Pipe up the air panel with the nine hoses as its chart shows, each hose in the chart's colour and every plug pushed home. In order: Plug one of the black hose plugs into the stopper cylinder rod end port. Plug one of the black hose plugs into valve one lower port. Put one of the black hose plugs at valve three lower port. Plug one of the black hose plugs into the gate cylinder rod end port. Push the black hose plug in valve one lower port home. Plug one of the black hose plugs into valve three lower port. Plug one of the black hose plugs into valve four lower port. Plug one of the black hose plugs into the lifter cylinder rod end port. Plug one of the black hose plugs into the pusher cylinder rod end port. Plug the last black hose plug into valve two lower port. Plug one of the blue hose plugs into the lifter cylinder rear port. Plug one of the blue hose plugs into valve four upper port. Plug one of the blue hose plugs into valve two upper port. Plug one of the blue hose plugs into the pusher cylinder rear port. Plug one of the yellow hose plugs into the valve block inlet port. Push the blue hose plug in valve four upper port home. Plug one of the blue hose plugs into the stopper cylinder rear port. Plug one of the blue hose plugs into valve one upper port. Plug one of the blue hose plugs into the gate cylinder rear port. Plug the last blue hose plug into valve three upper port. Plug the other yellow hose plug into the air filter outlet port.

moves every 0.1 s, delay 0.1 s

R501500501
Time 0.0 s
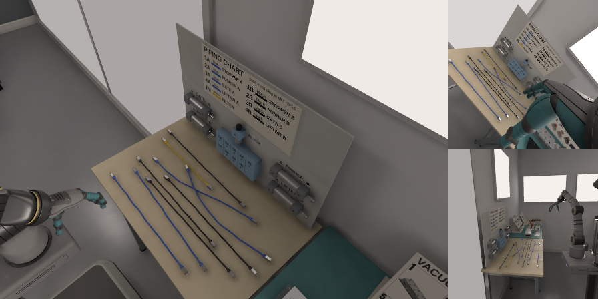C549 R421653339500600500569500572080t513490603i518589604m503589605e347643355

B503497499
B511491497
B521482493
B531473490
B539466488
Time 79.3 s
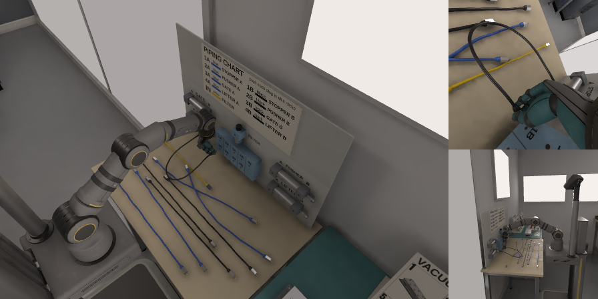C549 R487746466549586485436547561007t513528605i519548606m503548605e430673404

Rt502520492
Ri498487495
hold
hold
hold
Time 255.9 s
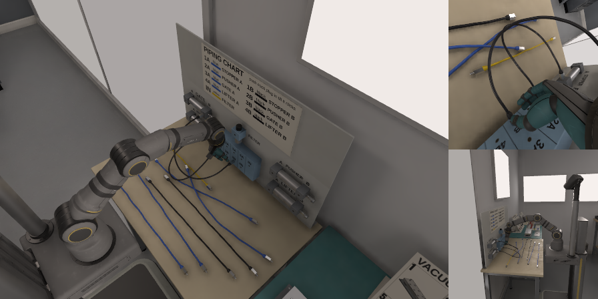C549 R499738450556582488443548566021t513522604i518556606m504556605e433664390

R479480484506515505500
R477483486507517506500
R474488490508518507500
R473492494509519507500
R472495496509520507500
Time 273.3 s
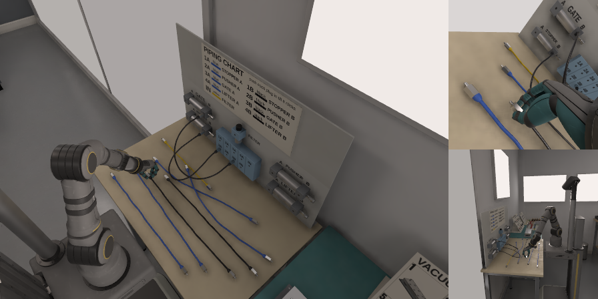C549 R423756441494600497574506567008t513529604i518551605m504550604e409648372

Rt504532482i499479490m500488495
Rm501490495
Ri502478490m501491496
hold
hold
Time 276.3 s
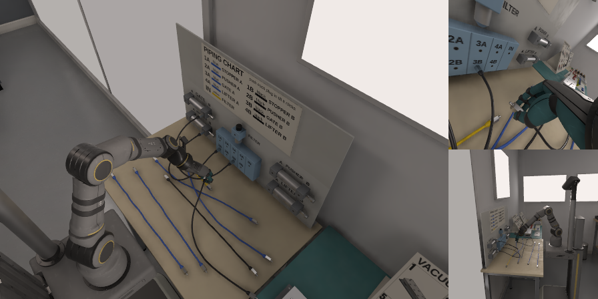C549 R486738426513597520587498451007t511530604i520549605m504551605e420649374

R536510511503516499500
R536513516503514499500
R535514520503513499500
R535515522503512499500t507531483
R531513521502510499500
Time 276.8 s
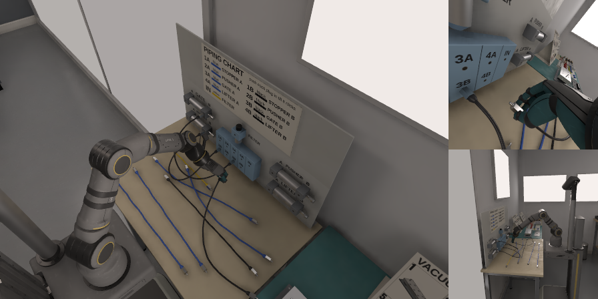C549 R500743433519596520575499434007t511530604i520549605m504551605e428660385

R527512518502508499500
R522509514
R518507512501503499500
R514505510
R511504509
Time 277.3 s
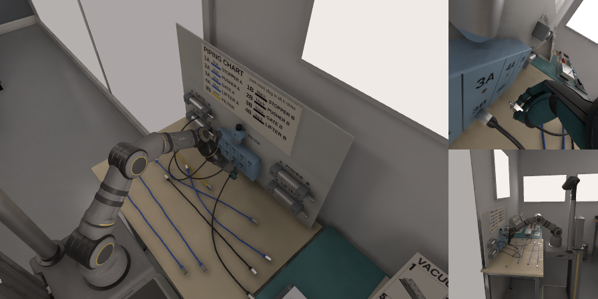C549 R509747439521596520570500429007t512530604i520550605m504551605e434670392

R508502506
R506501504
hold
R502500501501500500500t507532482i496480490m501486493
hold
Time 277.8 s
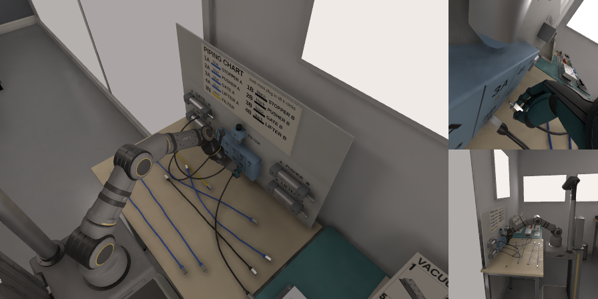C549 R511747441521596520570499428007t512530604i520550605m504551605e435672393

hold
hold
hold
hold
Rt506526487i498483493m498490495
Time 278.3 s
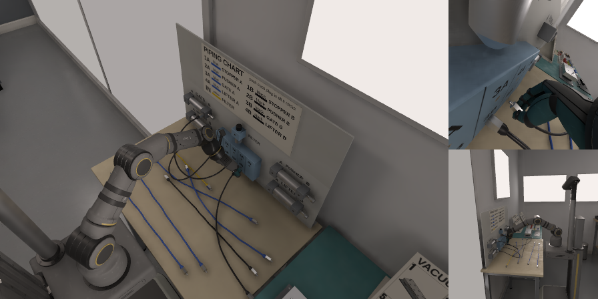C549 R511747441521596521570500428007t513530604i519550605m506550605e435672393

R502500500t505522491i498486495m498491496
R504500500t505519493i499489496m498493497
R505500500t503516494i500489496m499495498
R506500501t501515495i500490497m500496499
R505500501t501514495i499491497m500497499
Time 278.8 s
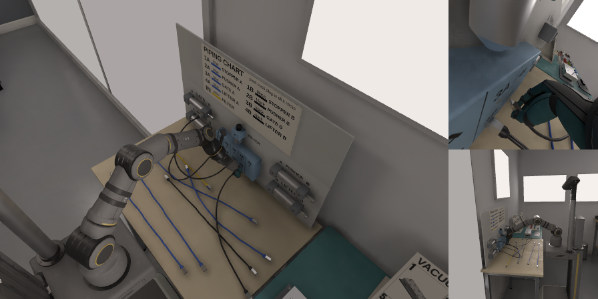C549 R512747441521596521570500428008t516529605i518551605m503548604e436673393

R504500502t500513496
R504499502t500512496i500492497m500497499
R502498501m500498499
R501497501t501512496
R500497500i500494498
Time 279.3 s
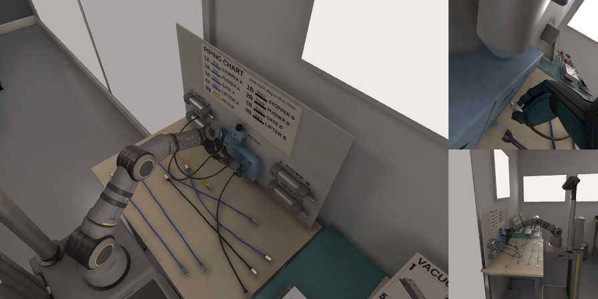C549 R513747442521596521570500429009t514528605i518551605m503549605e437674393

R500496500t501511496
R500495500
R500495500
R500495501
R500495501
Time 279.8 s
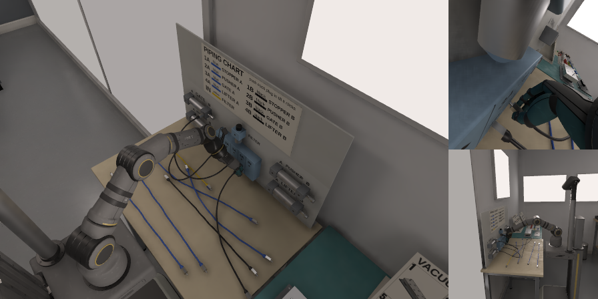C549 R513746442521596520570500428009t513529604i518551605m503550605e437674393

hold
hold
hold
hold
R501499500t502515494i499490496m501495498
R502500500t502518494i499488496m501494498
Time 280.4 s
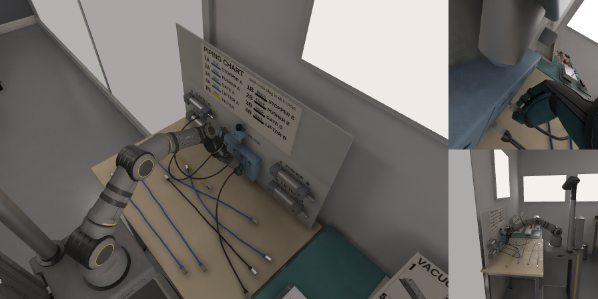C549 R513745442521596520570500428009t514529604i518551605m503550605e437674393

Rt502518493i499488495
R503500501
hold
R503499502
hold
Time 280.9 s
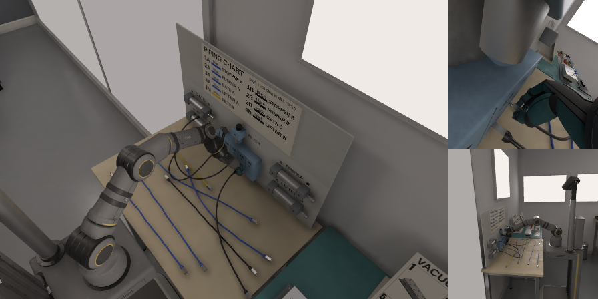C549 R513746443521596520570500428008t513529604i518551605m504550605e437674393

hold
hold
R503499502t503521492i499486495m500492497
Rt504528486i499481492m500490495
R503499503t505529485
R503499503t505530485i499480491m501489495
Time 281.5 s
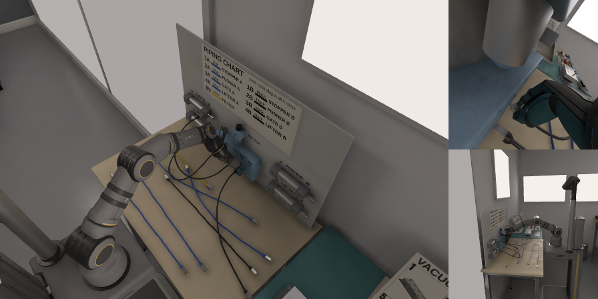C549 R514746443521596520570500428008t512530604i517551605m503550605e437675394

R504500504
R504500505
hold
Rt507529485i493485493m501487494
hold
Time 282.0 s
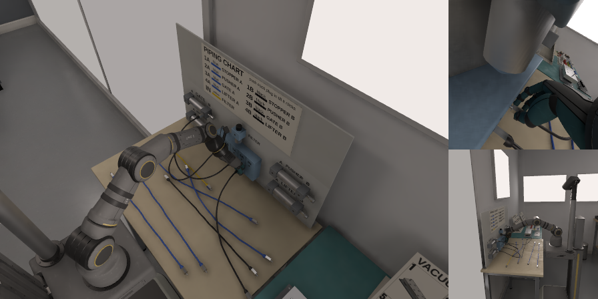C549 R514745443521596520569500428006t510530604i524547604m503551605e438676394

Rt509529485m501487493
hold
hold
R501502501t508523490i499487495m501490495
R500501499t502508498i500495499m501496499
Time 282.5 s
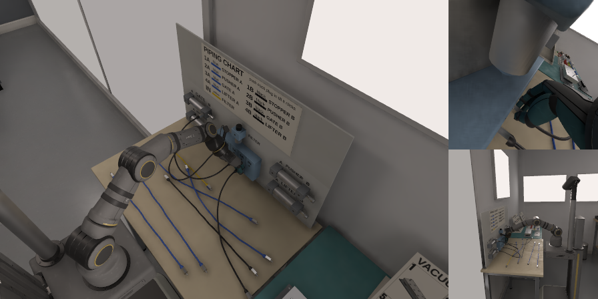C549 R515745444522595521570500428006t510531604i518549604m502551606e438676394

R500502498501501501500t499500500i500501500m500501500
R499502498502503501500t499499500m500501500
R498503497502504501500t499499499i500502499m500502499
R497503497502505501500t500498500i500502500m500502500
R498502497502503501500t500494499i500505500m500505499
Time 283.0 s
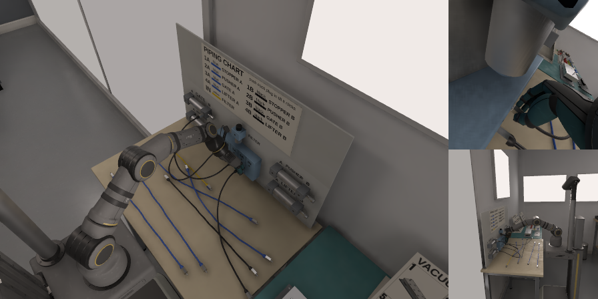C549 R514745444521595522568501427011t510528604i518551605m502553606e438675394

Rt502494500i500506501m500503500
R500500499i500506500
Rt502499501i500502501m501500500
Ri500498500
Rt501501500
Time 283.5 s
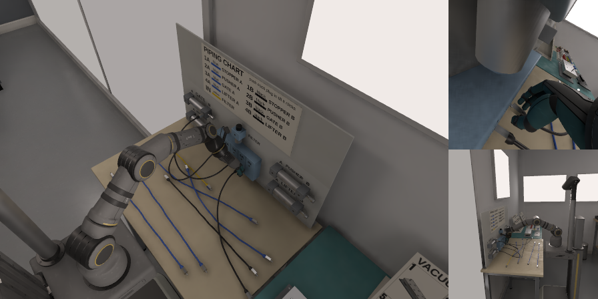C549 R514746443521595523566503425022t511522604i518558605m503556606e437675394

Ri500498500
R500500499503500497500t501500500
R499501498506500494500t501502500i500497500m500497500
R499501498506500494500t500504500i500494500m500494500
hold
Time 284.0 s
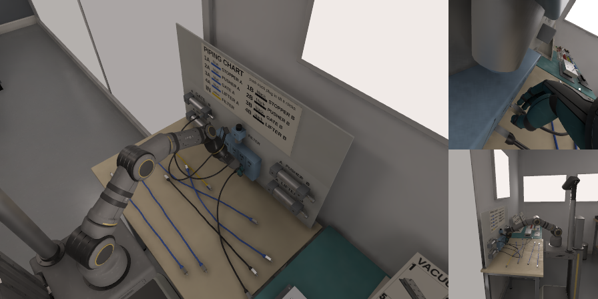C549 R514746443524594525566503425019t512523604i518555606m503556605e436674393

Rt500504500m500494500
Rt500504500i500500499m500494499
Rt500499500i500498499m500498499
Rt501509497i499491497m500497498
Rt502519493i499485495m500494497
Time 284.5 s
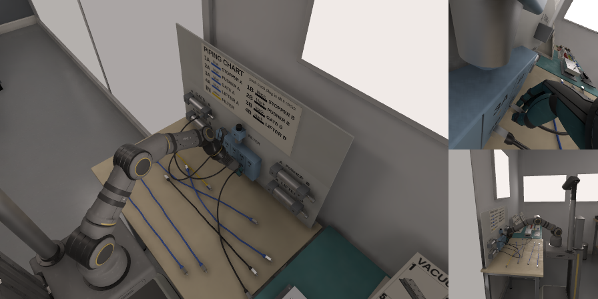C549 R514746443527592528566504425012t512526605i518552605m503550606e435672393

Rt503526489i499481493m500491496
R501499500499500501500
R501498501497500503500i498482492
R501497502496500505500
R501497501495500506500t503524489i498482492
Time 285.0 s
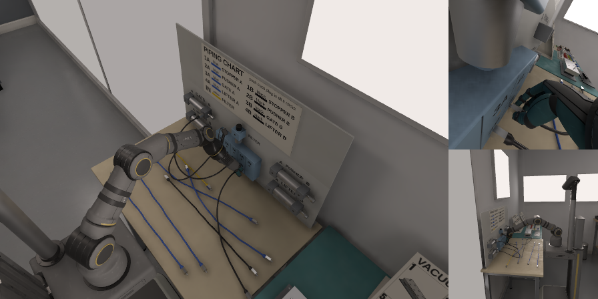C549 R514746443526593527566504425008t513529604i519550606m503549605e436672393

hold
hold
hold
hold
hold
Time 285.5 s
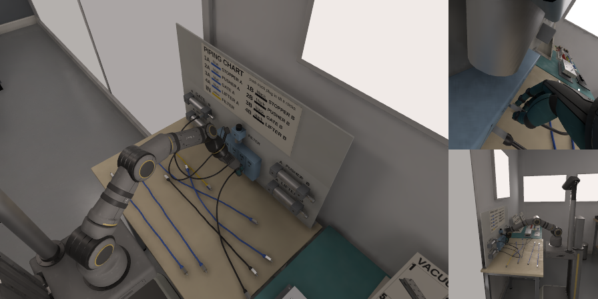C549 R514746442521595523566504425007t513529604i521549605m502548605e437674393

hold
R501499503t504530484i495479489m502489494
R502499504t504531483i495478489
Rt504532483i496477488
R503499505t504531483
R503500505
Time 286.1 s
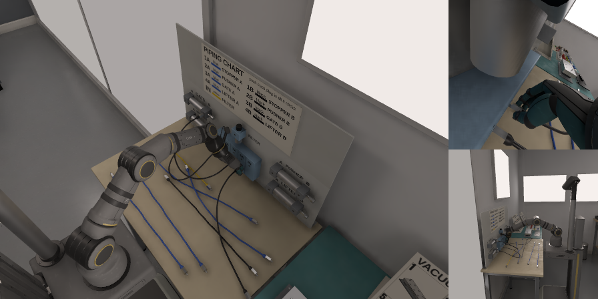C549 R514745443521595523565504425007t512530604i519549605m505549605e438675394

R504500505
R504500506
R504499506
R504499507
R504499507
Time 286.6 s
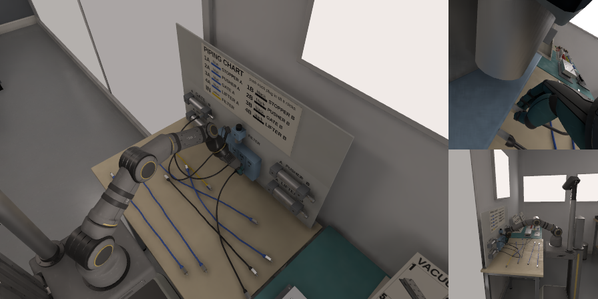C549 R514746443521595522565503424007t510530603i517549605m505549605e438676394

R504499507
Rt508530483m499486493
R503500506
hold
Rt510530483
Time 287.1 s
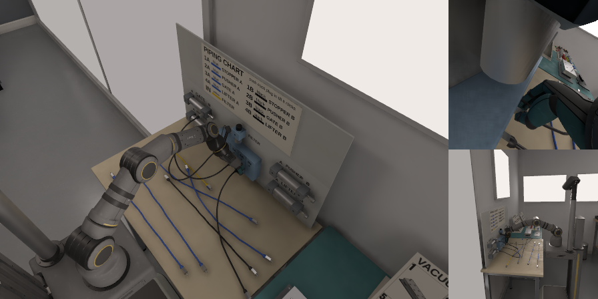C549 R515745444521595522565504424007t509530603i516550605m502550605e439677394

hold
hold
hold
R502499504
R503499505
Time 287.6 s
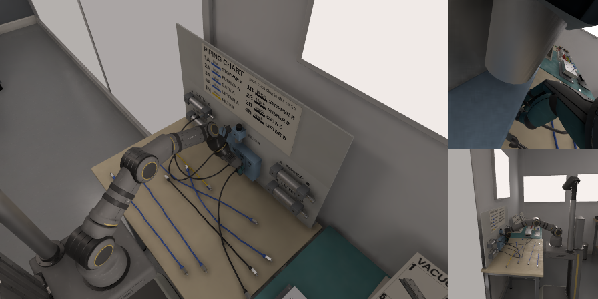C549 R515746444521595523565504424007t511530603i516550605m502549605e439677394

hold
R504499506
hold
hold
hold
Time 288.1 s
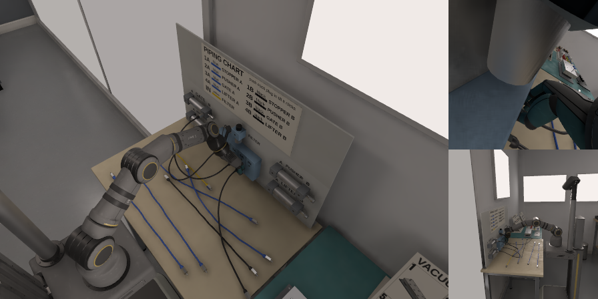C549 R515746444521595522565503424007t510530603i516550605m501549605e439678395

hold
R503499504t507531484m503489494
R502499502
R501499501
R500499499
R499499499
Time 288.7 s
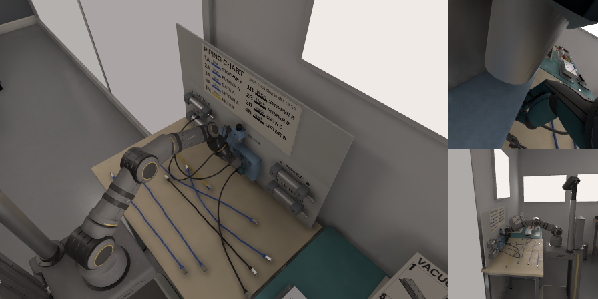C549 R515746444521595523565504424007t510529603i516549605m504550605e439677394

R499499498
hold
hold
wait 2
R499498499
R498498498
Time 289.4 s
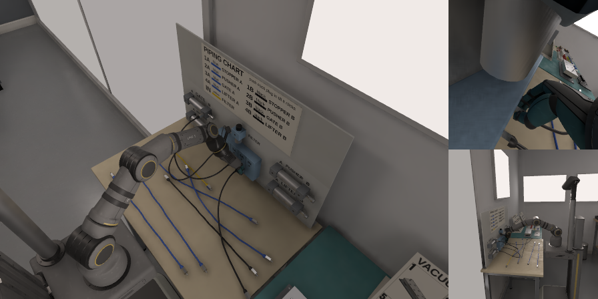C549 R515746444521595523566504425007t512529603i517549605m504549605e438676394

hold
hold
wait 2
Rt502517493i500488495m499494497
Rt499500500i500499500m500499500
R498496497t500499500i500501500m500501500
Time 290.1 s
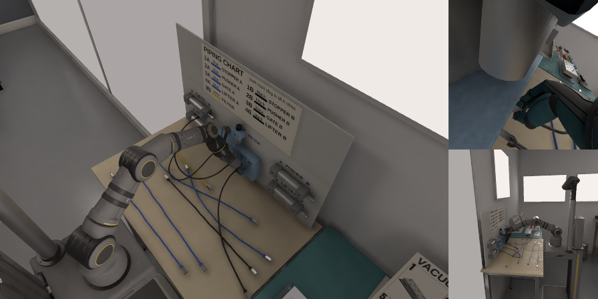C549 R514746443521595523566504425008t512529604i517550605m504549605e438675394

R497493496t500499500i499501500m501502500
R496491495t500499499i499502499m501502499
R496491495t500498499i500502499m500502499
R497493497t500496500i500504500m500504500
Ri501503500m499504500
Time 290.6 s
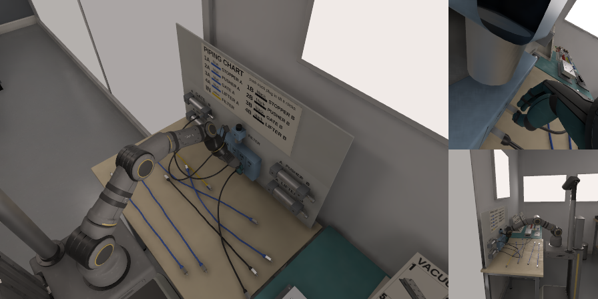C549 R513743442521595523566504425014t512526603i517553605m505552605e437673393

Rt501497501
Rm499501500
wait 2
R499498497
R497495495
R494491491
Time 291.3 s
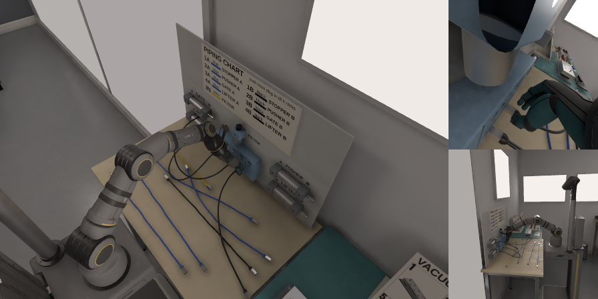C549 R513742442521595523566504425020t513523604i518555605m504556605e436672392

R491487487500501500500
R490484481500504500500
R491483474500507501500
R495485467501512502500
R500488462502517503500
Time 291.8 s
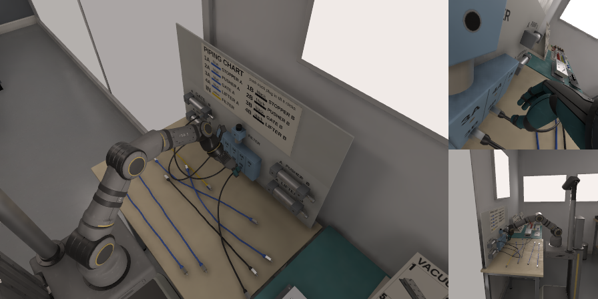C549 R509736434522595522561504421020t513522604i518555605m504556605e433664387

R505491459502521503500
R507492458502523503500
R509493457502523503500
R508493456502523504500
R508493456503523504500
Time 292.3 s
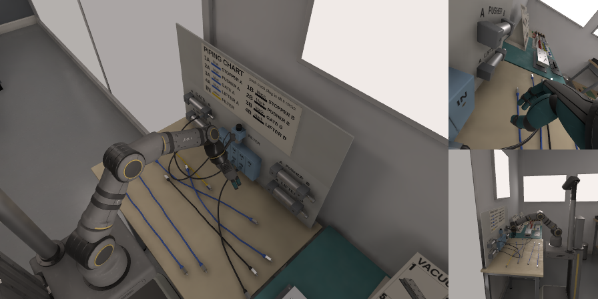C549 R512733417524595518534509407020t513523604i518555605m504556605e434661383

R509493455503523503500
R509493455503523503500
R509493455502524503500
R508493455503524503500
R507495454503524503500
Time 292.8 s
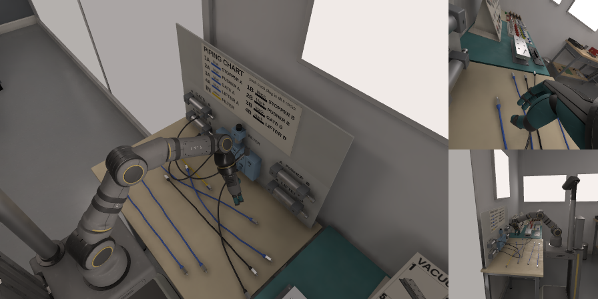C549 R515731401526596515506514401020t513523604i518555605m504556605e436659379

R506498453503523503500
R505502452502523504500
R503506450502523504500
R502509448502523504500
R501510447503523503500
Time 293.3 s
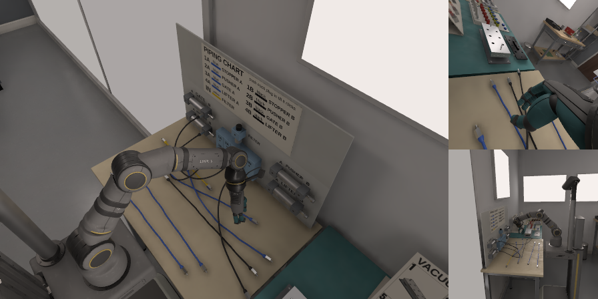C549 R517731379525596510470517406020t513523604i518555605m504556605e441659373

R502511447503524503500
R502512447503524503500
R502512447503524503500
R501512447502523503500e518506482
R501512447502523503500
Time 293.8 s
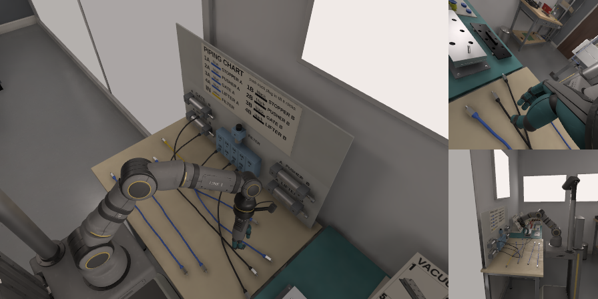C549 R518736358523597505440519422020t513523604i518555605m504556605e448661368

R501511447502523503500
R500512448503522503500
R500514452503520503500
R501516457502518502500
R502519466501513502500
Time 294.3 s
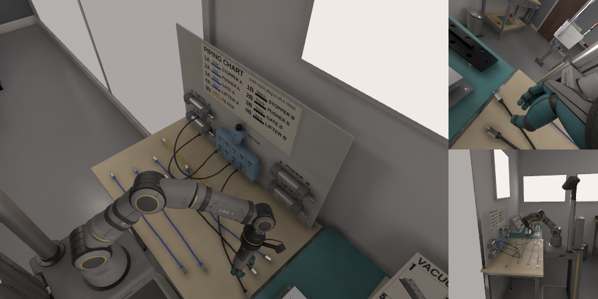C549 R518741340521598503421518441020t513523604i518555605m504556605e454664362

R502522474501508501500
R502522481
R502521487500502500500
R502516491
R502512494
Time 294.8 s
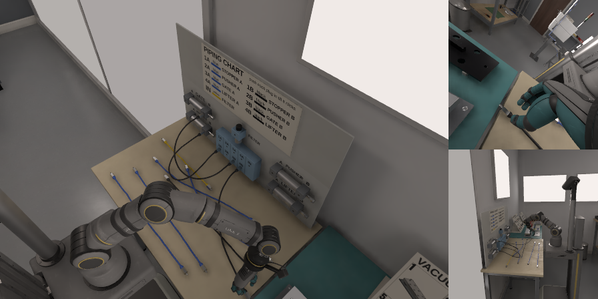C549 R519749330520598501415518450020t513523604i518555605m504556605e459669358

hold
hold
hold
hold
R500503500499500502500i500501500m500501500
R500507500498500503500
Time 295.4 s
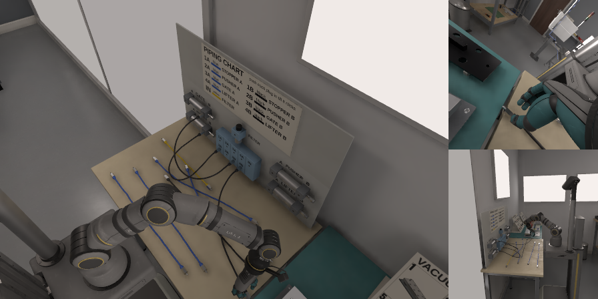C549 R519752329520598501415518450020t513523604i518555605m504556605e461671357

R500513500497501505500
R501516500497501506500
R501516500497501506500
R501515500
R500513500
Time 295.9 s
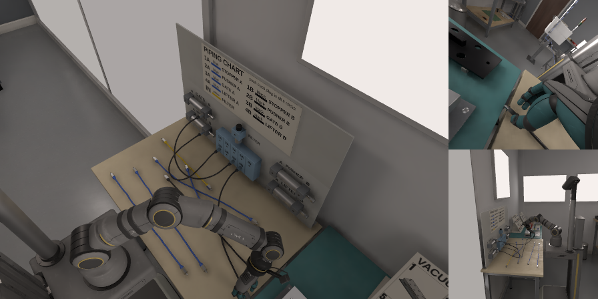C549 R519757329513599497414510450021t513522604i518556605m504557605e465678358

R500511500
R500509500
R500506500
hold
hold
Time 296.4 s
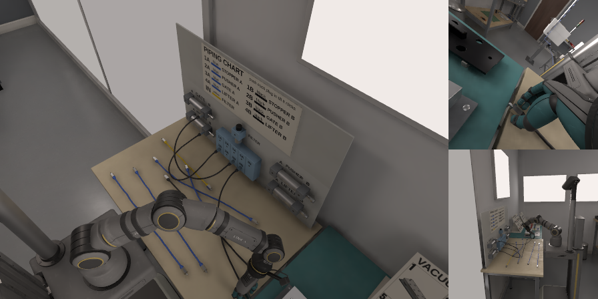C549 R519761329512599497414509450021t513523604i518556605m504557605e465680358

R500501501t500502500i500499500m500498500
Rt500504500i500496500m500496500
hold
Rt500504500i500496500m500496500
Rt500503500i500496500m500496500
Rt500503500i500496500
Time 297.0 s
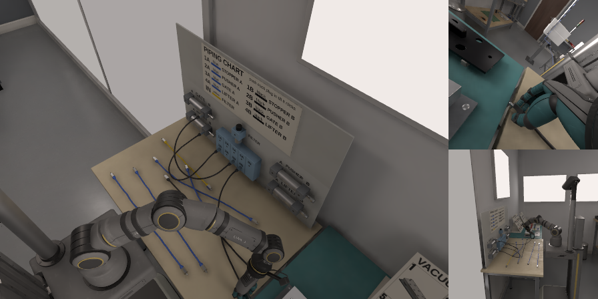C549 R519761329512599497414509450013t513527604i518552605m504552604e465680358

Rt500499500i500499500m500497501
Rt500504499i500498499m500501500
Rt501510497i500496498m500500499
Rt501515495i500493497m500498498
Rt501513496
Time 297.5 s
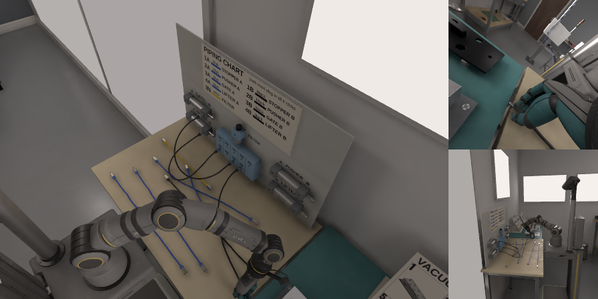C549 R519761329512599497414509450010t513528604i518551605m504551604e465680358

Ri499492498m500496499
hold
hold
R500499500
hold
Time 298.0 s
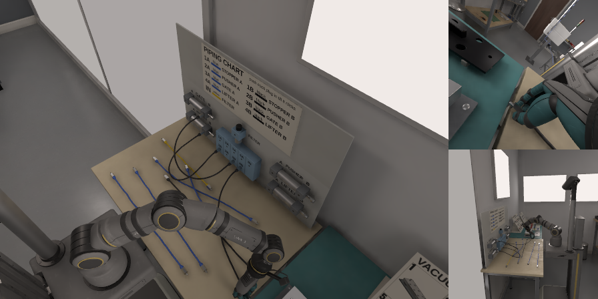C549 R519761329512599497414509450009t513529604i517550605m504550604e465680358

R500497500
R500495500
R500494500
R500494500
R500494500
